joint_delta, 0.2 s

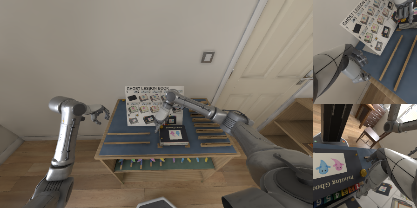R joints 45 42 -44 102 94 -86 -70, 556 -142 873, 7 0 -100, -58 81 -4, 74, tips 9 -10 133, 16 112 134, 7 47 80, -11 44 71. L joints 27 20 -4 116 42 -101 -11, 617 224 954, 0 0 -100, -74 67 0, 33, tips 15 -26 134, 26 -75 135, 7 -75 136, -11 -43 71. Torso joints 758. Base. Head -12 41. Camera 138 -17 1464, 73 -15 -67, -20 -98 0

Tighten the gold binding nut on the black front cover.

R497499498497496503496499t500500500i500499500m500501499r500500499 L500500500500500500500501t500500500i500500500m500500500r500500500 B500500500
